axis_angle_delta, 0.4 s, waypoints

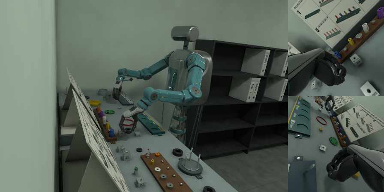R 554 -49 65, 0 0 -100, 53 85 0, 29, tips 15 23 124, 25 67 125, 6 67 125. L 522 563 66, 0 1 -100, -98 -19 0, 32, tips 15 -21 124, 24 -69 126, 6 -68 125. Base. Camera 652 1504 514, -20 -94 -26, -98 18 10

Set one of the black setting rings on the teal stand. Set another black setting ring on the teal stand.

right position: 0.0 0.0 7.6; rotation: 0.10 1.00 0.00 0.1; gripper: 1.4; thumb: 0.2 1.7 -0.4; index: -0.2 -0.9 -0.3; middle: -0.1 -0.8 -0.2
left position: -0.5 -4.2 5.8; rotation: -0.01 0.02 -1.00 10.2; gripper: 1.7; thumb: 0.1 -1.8 -0.4; index: -0.1 1.0 -0.2; middle: 0.0 0.6 -0.2
